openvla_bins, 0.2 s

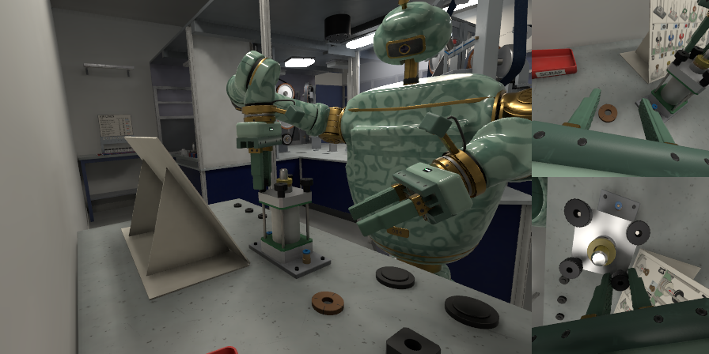R -7 10 580, 4 98 17, -44 17 -88, 24. L 141 60 410, -87 45 19, 12 -18 98, 57. Base. Camera 1125, -5 -98 -18

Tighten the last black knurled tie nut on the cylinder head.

128 128 128 133 213 143 0 128 128 128 128 128 128 131 128 128 128
